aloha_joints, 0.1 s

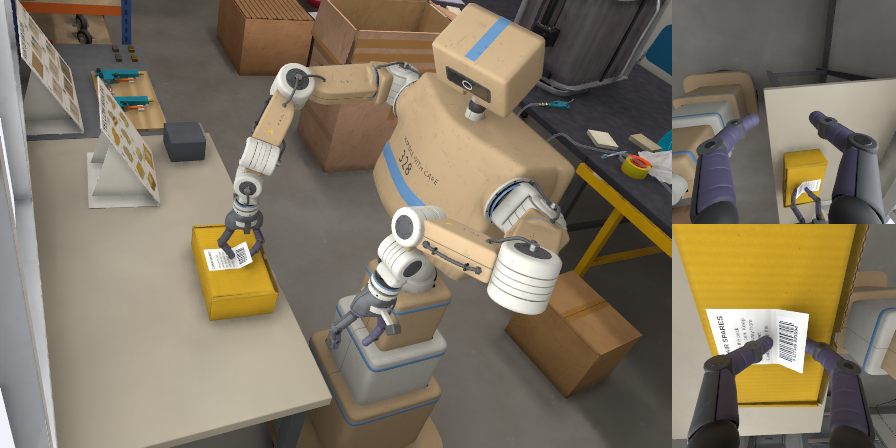R joints 92 7 -123 69 -59 13 -19, 443 -159 889, -2 0 -100, -99 10 2, 28, tips 0 -21 145, 0 24 146. L joints 115 42 -113 127 -72 1 -8, 361 271 1035, 18 -1 -98, 98 0 18, 59, tips 0 38 146, 0 -38 147. Torso joints 584. Base. Camera 879 869 1942, -44 -65 -62, -89 40 21
[2.013, 0.733, -1.979, 2.212, -1.265, 0.012, -0.133, 0.47, 0.000, 0.038, 0.146, 0.000, -0.038, 0.147, 1.597, 0.114, -2.144, 1.207, -1.037, 0.225, -0.325, 0.22, 0.000, -0.021, 0.145, 0.000, 0.024, 0.146, 0.584, 0.000, 0.000, 0.000]

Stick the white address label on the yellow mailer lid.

[2.013, 0.733, -1.979, 2.210, -1.265, 0.014, -0.134, 0.47, 0.000, 0.038, 0.146, 0.000, -0.038, 0.147, 1.589, 0.107, -2.146, 1.196, -1.039, 0.243, -0.333, 0.41, 0.000, -0.031, 0.146, 0.000, 0.040, 0.146, 0.584, 0.000, 0.000, 0.000]
